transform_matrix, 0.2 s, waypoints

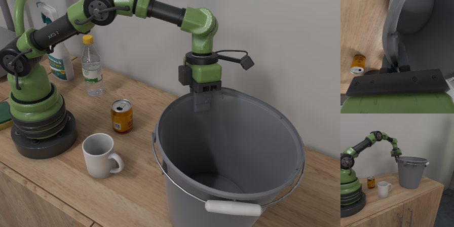R 387 -205 232, 1 -25 -97, 3 -97 25, 9. Camera 165 -679 651, 23 72 -66, 96 -26 6
matrix: 0.999 0.032 0.009 0.387 0.033 -0.968 -0.249 -0.205 0.000 0.249 -0.968 0.232; gripper: 0.009

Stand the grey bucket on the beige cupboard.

matrix: 1.000 0.028 0.010 0.387 0.030 -0.968 -0.250 -0.204 0.002 0.250 -0.968 0.251; gripper: 0.000
